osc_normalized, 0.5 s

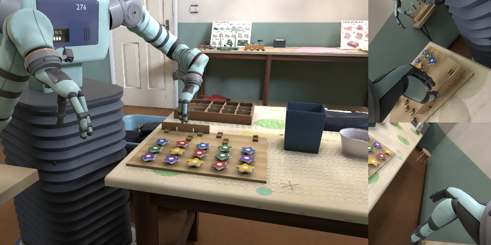R 419 -196 170, 0 0 -100, 100 0 0, 81, tips 13 -10 103, 18 89 104, 3 89 105. L 337 248 55, 0 0 -100, -41 91 0, 12, tips 13 -27 105, 18 -52 105, 4 -52 105. Base. Camera 936 -476 364, -61 73 -32, 77 64 0

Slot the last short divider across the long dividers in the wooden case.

[0.000, 0.000, 0.000, 0.000, 0.000, 0.000, -1.00, 0.000, 0.000, 0.000, 0.000, 0.000, 0.000, 0.000, 0.000, 0.000, 0.000, -0.006, -0.037, 0.000, 0.000, 0.000, 0.71, 0.000, 0.000, 0.000, 0.000, 0.000, 0.000, 0.000, 0.000, 0.000, 0.000, 0.000, 0.000]
